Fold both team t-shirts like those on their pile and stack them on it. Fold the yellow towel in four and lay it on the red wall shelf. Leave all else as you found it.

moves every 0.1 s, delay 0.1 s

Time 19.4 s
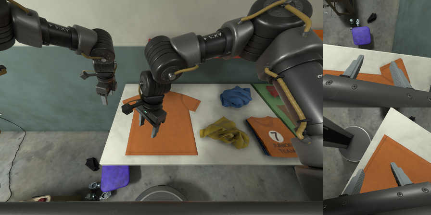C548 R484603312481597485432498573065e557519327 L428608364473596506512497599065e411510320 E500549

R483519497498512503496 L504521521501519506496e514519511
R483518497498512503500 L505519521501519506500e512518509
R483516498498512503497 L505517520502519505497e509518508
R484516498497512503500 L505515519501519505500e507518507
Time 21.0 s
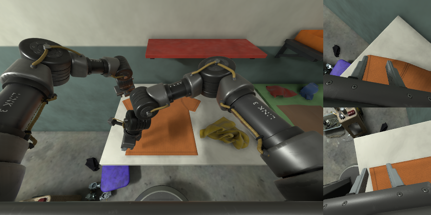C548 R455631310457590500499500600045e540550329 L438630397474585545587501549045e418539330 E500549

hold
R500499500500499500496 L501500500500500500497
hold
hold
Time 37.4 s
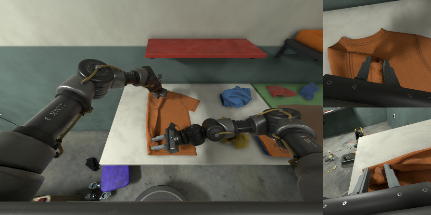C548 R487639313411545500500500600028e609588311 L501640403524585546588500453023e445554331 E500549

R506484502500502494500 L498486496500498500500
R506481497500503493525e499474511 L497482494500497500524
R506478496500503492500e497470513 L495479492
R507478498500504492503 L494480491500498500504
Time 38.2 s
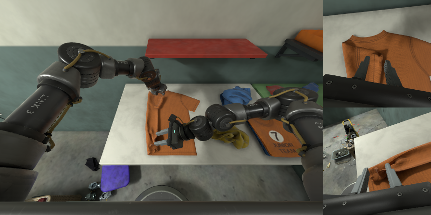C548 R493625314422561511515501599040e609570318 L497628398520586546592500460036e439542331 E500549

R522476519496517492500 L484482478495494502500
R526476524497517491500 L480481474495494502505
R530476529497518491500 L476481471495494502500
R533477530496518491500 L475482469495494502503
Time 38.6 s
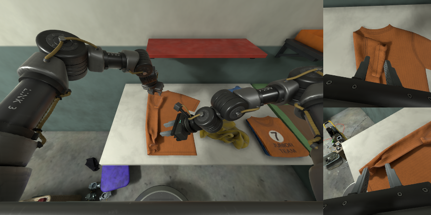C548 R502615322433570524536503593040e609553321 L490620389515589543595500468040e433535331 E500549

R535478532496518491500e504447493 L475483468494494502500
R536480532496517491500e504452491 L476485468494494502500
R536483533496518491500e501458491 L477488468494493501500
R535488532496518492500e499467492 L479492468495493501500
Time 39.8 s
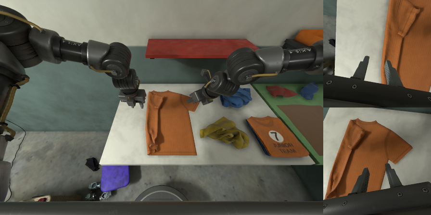C548 R540606361477584549590500543040e613524315 L467613352502597522600500491039e412521325 E500549

R532512538499519499500e494505505 L488501464492494501500
R529513538499519499500 L490500465492495501500
R523513532499516499500 L492501472494496501500
R516510525500511499500 L493500481496497500500
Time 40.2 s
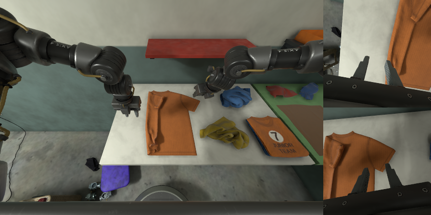C548 R552610375491585551598500518040e611526316 L462614338500599513600500499039e407520323 E500549

R508506514500506500500 L496500490497498500500
hold
hold
R500500499
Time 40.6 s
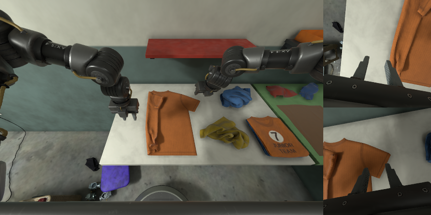C548 R555612380495586552599500510040e609529318 L461614335500600510600500501039e406520323 E500549

hold
R495502501 L502502498
R486504503 L507505493
R476507506500500500503 L512509486499500500500
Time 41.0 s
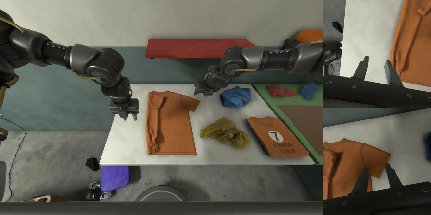C548 R554613381494585552599500510040e609529318 L461614334500600510600500501039e406520323 E500549

R468510508 L517513481
R463512510 L519516478498500500500e523508509
R461513511501500500495 L521517477498500500500e526509509
R462513511501500500494 L520516475498500500500e527510508
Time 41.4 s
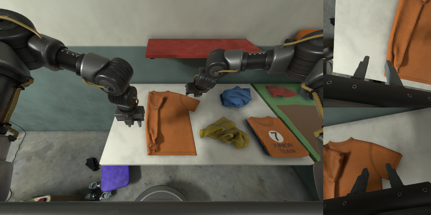C548 R542617384495586551599500510043e598532324 L468619327500600508600500501039e413523326 E500549

R463512510 L521515474498500500500e526511508
R466509508 L518512477
R473507506 L514510481
R483504504 L509506489499500500500
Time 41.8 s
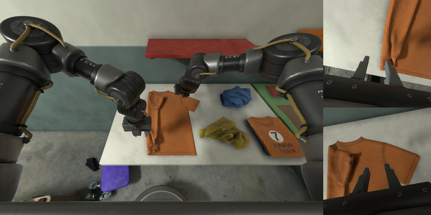C548 R528621388495585552599500510037e584535329 L475625318499600506600501501039e423527329 E500549

R492502502 L504502494
hold
hold
R501499500 L500500500
hold
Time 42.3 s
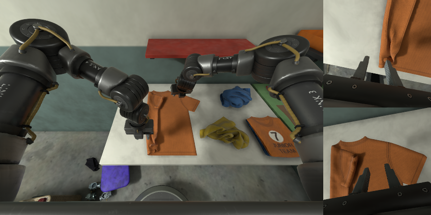C548 R524622388495585552599500510037e579537330 L477626316499600505600501501039e426529329 E500549

hold
hold
R500499500
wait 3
R497501501500500500503 L501501500500504500500
R493503502499501500500 L503502499500509500500
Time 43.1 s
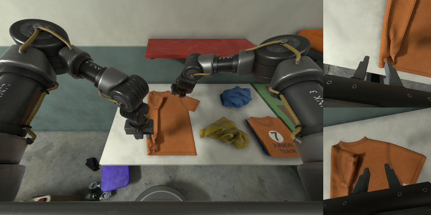C548 R525622389494585552599500510037e579537330 L477626316499600505600501501039e426529329 E500549

R488506503499503500500 L504503498500514500500
R485507504499504500494 L504503498499517500503
R483508505499504500500 L504503499499519500500
R483507505499503500493 L504503499499519500496
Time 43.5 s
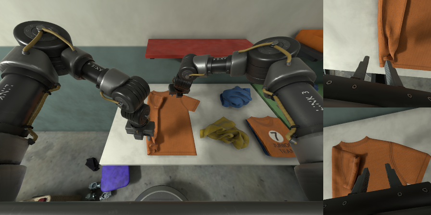C548 R521624390496586551600500507040e574539331 L478627315500600505599501485041e427530330 E500549

R484506505500503500500e475502502 L504503498500519500500
R484505504500504500500e476503501 L504503497500519501500
R484504503500504500500 L504503497500519501500
R485504503499504500500 L504503498499519501500
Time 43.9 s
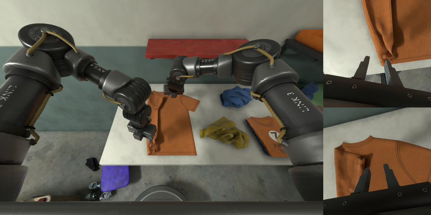C548 R515626391498586551600500504033e565540331 L479628315501600504593501463037e429531330 E500549

R486505503499503499500 L504503498499520500500
R487505503499504500497 L503503498499520500497e503499500
R487505503500504500500 L502502498499519500507
R488504503500504500506 L502502499500519501500
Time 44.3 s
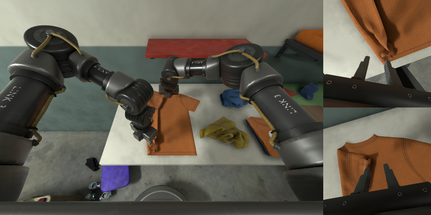C548 R509628393501587550600500498033e557543331 L481629313501600502578501437035e430532330 E500549

R489505502499503500500 L503503498500519501500
R489505502499503500500 L503503498499519500500
R491505503500504500500 L503502498499519500500
R491504502500504500500 L502502499499519500503
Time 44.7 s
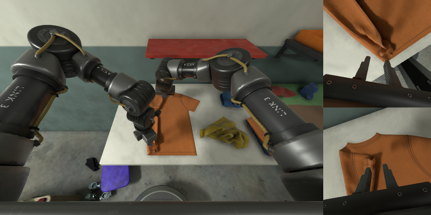C548 R505630394504587549600500493029e550546331 L482630313500600502559501419034e432532330 E500549

R492504502499504500500 L502502498500519501500
R492504502499504500503 L502502498499519501495
R489506503500504500500 L503504498500520500500
R486508504500505500500 L502506499500520500500
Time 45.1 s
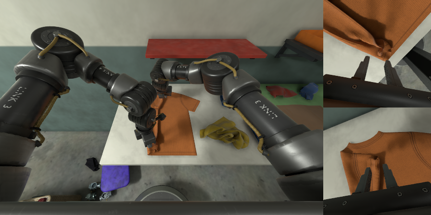C548 R501632395506588547599500487029e543548330 L483631312500600501536501407037e433533330 E500549

R482510504500506500494 L502507499500519500500
R483510504500506500500 L503507499500518500500
R488511502500505500500 L502510498500515500500
R495513501 L501512498500510500500e504507501
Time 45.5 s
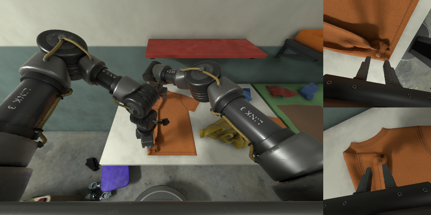C548 R495636397510588547598500480026e531554326 L484634312500600500510500401032e435535331 E500549

R499514501501502500500 L501514499500505500500
R500512501 L502514500
R500509500 L500512500
R500506499 L499509500
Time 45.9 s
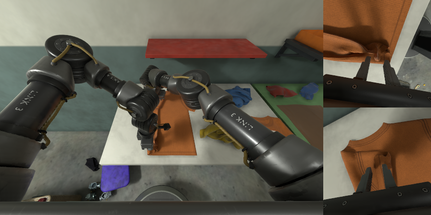C548 R494640397511588547597500477026e526559324 L484639312500600500501500400032e436538331 E500549

L499505500
L500502500
hold
hold
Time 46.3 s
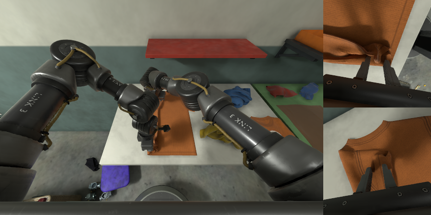C548 R494642397511588547597500477026e526560323 L484641312500600500501500400032e436540331 E500549

R501500499500500500495 L500500500500500500493
R502500499500500500490 L500500500500500500487
R503499499
R504499500500500500495 L500500500500500500494
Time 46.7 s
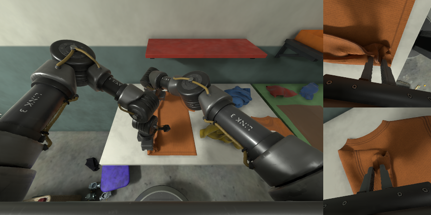C548 R494642397511588547597500477016e527560324 L484641312500600500501500400019e436540331 E500549

R504500499
R504501499500500500497 L500500500500500500495
R503501499
R503501499499500500495 L500500499500500500495
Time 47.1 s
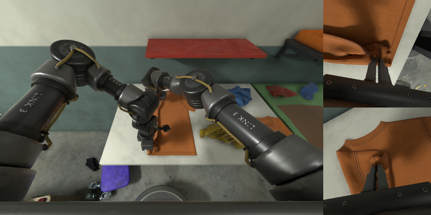C548 R496642396511588547597500477005e529559325 L484641312500600500501500400007e436541331 E500549

R503501499
R503501499
hold
R501500500
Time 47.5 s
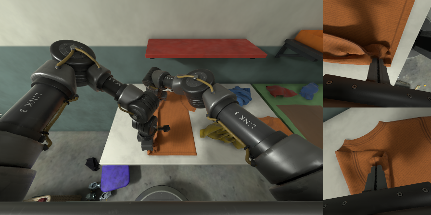C548 R497642396511588546597500477002e530559325 L484641312500600500501500400002e436541332 E500549

hold
L500499500
R501497499 L499497500
R502493498 L497493500
R504489498 L495490499
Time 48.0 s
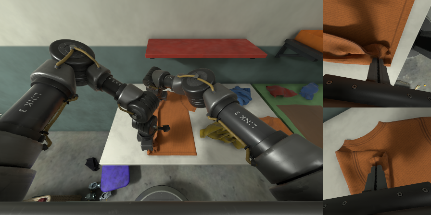C548 R497642396511588546597500477002e531559325 L484641311500600500501500400002e436540331 E500549

R505487499 L494488498
R506486499 L493486498
R506488498 L494486498
R505492498 L495490499
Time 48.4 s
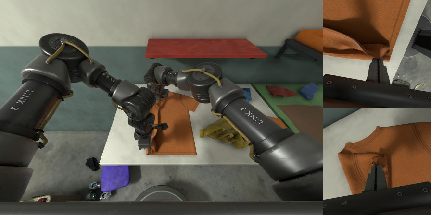C548 R499637395511588546597500477002e534555327 L481636311500600501501501400002e433537331 E500549

L498496499
hold
hold
R499500500
hold
